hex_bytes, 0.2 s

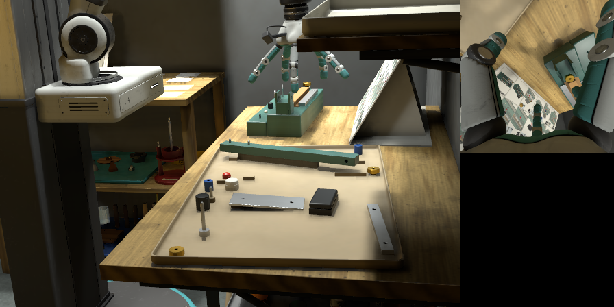R 156 285 1556, 3 100 0, 26 0 97, 149, tips 0 -83 147, 113 -37 129, 49 67 147, -48 66 146, -113 -36 129. Base. Camera 438, -2 29 96, 100 6 0

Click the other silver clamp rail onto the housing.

7BB5667A68047DDCB00C880080E7FC800800800800800800800800800800800800800800800
